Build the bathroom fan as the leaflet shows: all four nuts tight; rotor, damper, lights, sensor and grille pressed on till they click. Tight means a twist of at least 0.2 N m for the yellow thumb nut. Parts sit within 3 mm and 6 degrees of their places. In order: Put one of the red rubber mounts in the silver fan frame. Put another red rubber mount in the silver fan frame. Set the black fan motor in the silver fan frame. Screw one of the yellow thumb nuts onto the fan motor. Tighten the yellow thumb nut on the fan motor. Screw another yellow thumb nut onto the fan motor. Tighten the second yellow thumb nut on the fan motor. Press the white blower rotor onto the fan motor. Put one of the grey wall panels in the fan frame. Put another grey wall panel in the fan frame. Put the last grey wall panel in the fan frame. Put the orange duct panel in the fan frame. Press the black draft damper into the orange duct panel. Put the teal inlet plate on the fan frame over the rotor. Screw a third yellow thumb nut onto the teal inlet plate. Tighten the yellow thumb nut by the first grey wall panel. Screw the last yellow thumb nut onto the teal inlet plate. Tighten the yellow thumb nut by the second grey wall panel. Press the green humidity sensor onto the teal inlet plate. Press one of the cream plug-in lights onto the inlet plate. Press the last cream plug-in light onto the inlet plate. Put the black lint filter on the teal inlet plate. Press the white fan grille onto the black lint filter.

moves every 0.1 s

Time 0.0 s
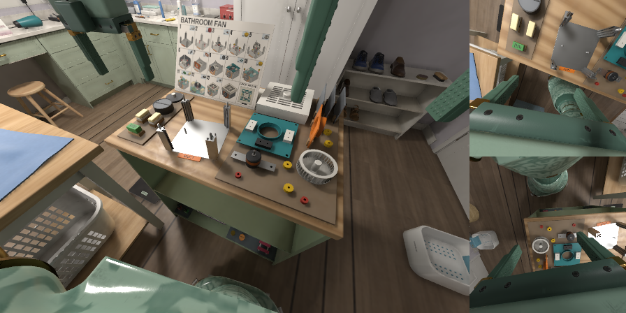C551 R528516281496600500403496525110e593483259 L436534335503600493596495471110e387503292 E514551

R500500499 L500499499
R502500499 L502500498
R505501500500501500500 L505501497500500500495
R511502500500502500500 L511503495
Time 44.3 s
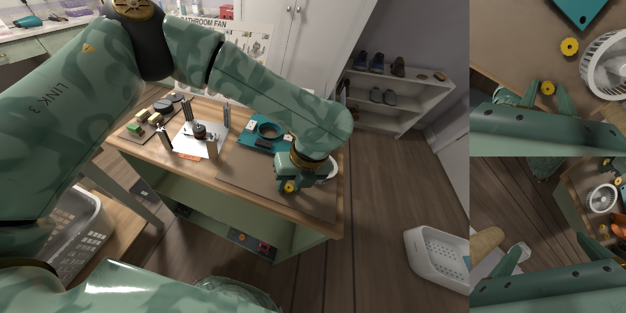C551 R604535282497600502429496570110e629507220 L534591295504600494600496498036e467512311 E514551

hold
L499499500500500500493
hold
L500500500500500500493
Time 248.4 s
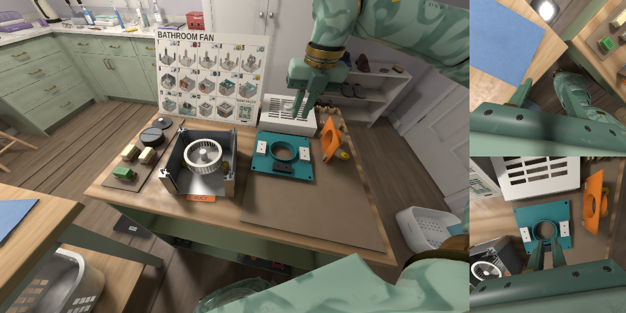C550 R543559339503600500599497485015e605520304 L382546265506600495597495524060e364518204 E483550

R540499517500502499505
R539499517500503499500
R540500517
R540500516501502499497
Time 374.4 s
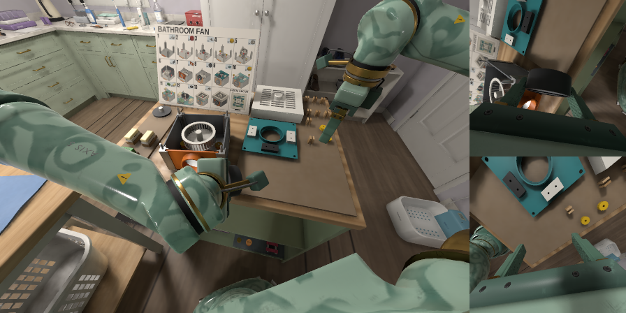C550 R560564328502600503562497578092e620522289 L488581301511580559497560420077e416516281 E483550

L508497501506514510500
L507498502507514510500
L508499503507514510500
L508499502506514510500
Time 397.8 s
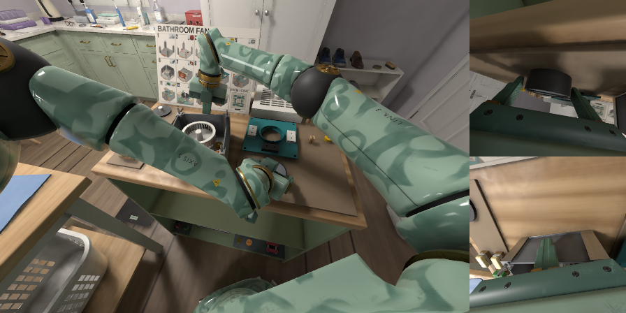C550 R471582365483598494598517494000e536533320 L528587317544559568419494558092e443514285 E483550

hold
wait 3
L500498499
hold
hold
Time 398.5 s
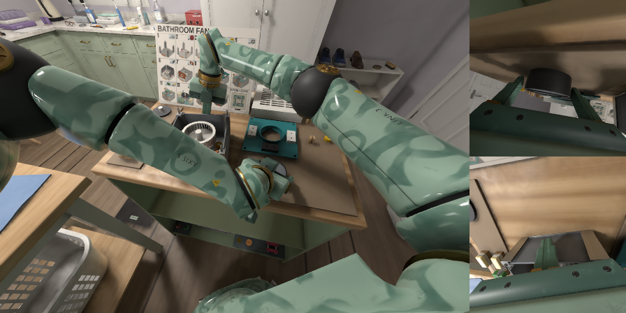C550 R471582365483598494598517494000e536533320 L528586317544559568419493558092e442514284 E483550

hold
L500500500500500500460
L500500500500500500460
L500499499500500500460
L500499499500500500490
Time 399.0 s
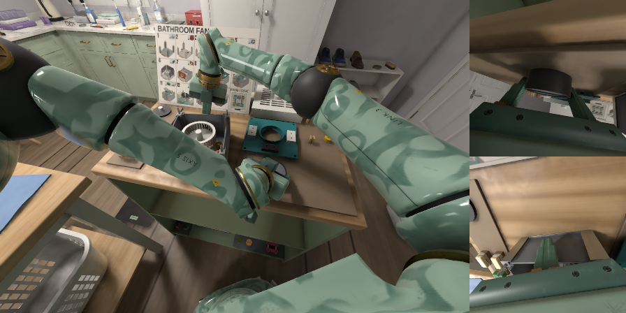C550 R471582365483598494598517494000e536533320 L528586317544559568419494558077e442514284 E483550

L501499499500500500490
L501500500500500500490
hold
hold
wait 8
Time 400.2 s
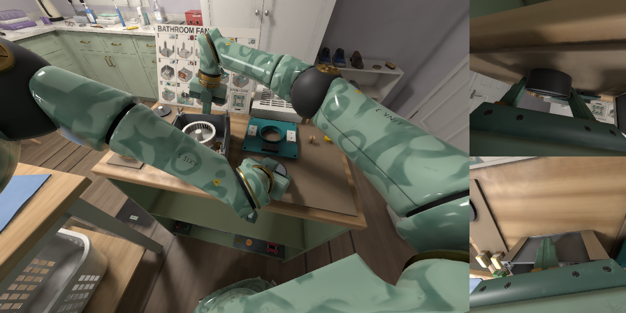C550 R471582365483598494598517494000e536533320 L528586317544559568419494558077e443514285 E483550

L500499499e503495499
Le512485495
Le519477492
Le523475489
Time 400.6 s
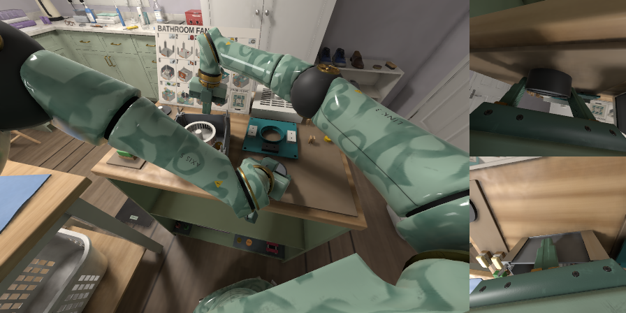C550 R471582365483598494598517494000e536533319 L528586317544558568419494558077e447508283 E483550

L500500499e518481491
L499496500
L499491498e498493497
L497485495
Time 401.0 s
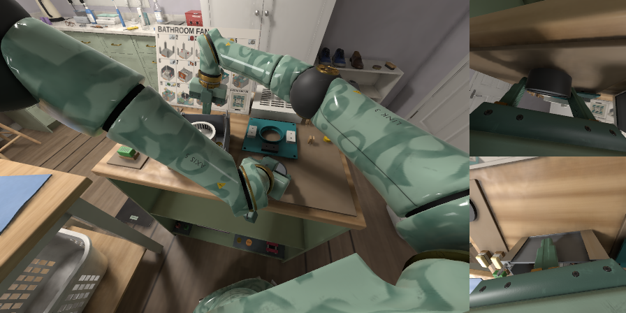C550 R471582365483598494598517494000e536533320 L528586317544559568419494558077e450503280 E483550

L495480492
L492478487
R500499498 L489481482500499500500
L488486485498496498500
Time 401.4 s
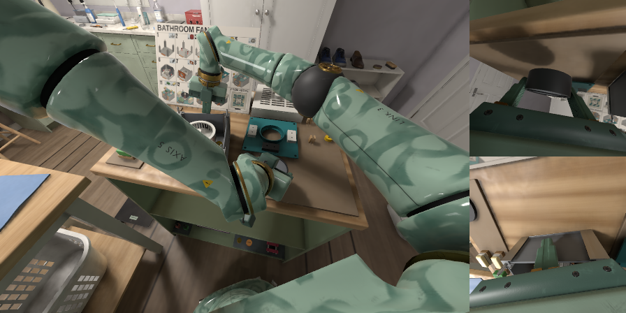C550 R471581365483598494598517494000e537533320 L524576311544559568419494558077e447494276 E483550

L489491490496492495500
L490495495495489492500
L491497497495487490500
L491499498494486490500
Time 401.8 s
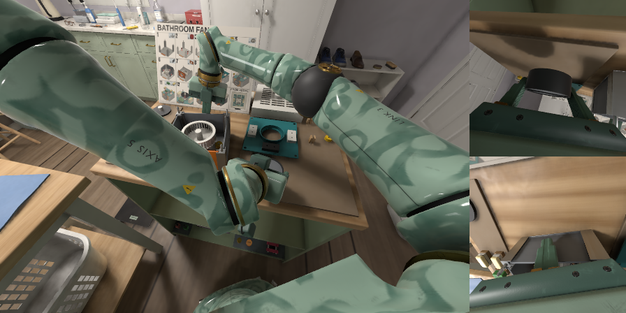C550 R471581365483598494598517494000e537533320 L519573309540559570411506545077e442493276 E483550

L491501498494485490500
L491500498494485490500
L492499498494486490500
L491500498494486490500
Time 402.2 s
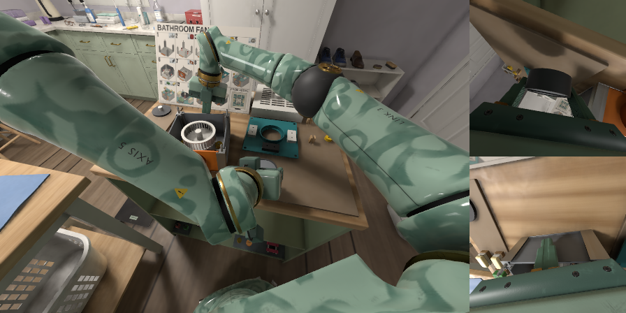C550 R471581365483598494598517494000e537533320 L515573308534560573406521527077e439496278 E483550

L490501497494486489500
L491500497494486489500
L491500497494486490500
L491500497494486490500
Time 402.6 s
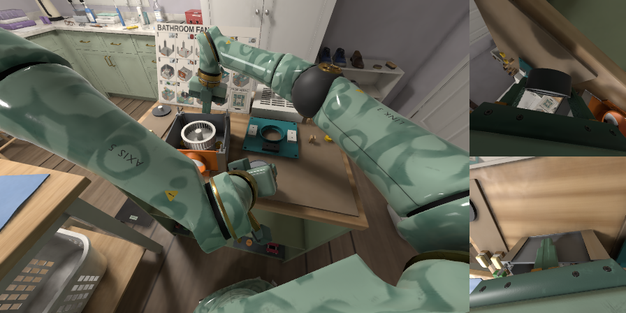C550 R471581365483598494598517494000e537533320 L509574307528562574408539502077e436499279 E483550

L491500497494486490500
L491500497494486490500
L491501497493486490500e499497498
L491501497493486490500e504489495
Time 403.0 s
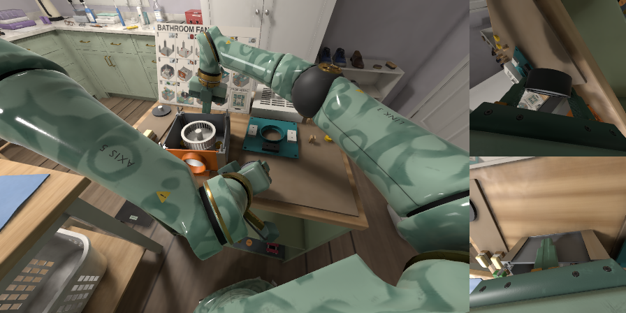C550 R471581365483598494598517494000e537533320 L505575306522565573417552479077e433500279 E483550

L491501497494486490500e504489495
L491500497494486490500
L491501498494486490500
L491500499494485490500
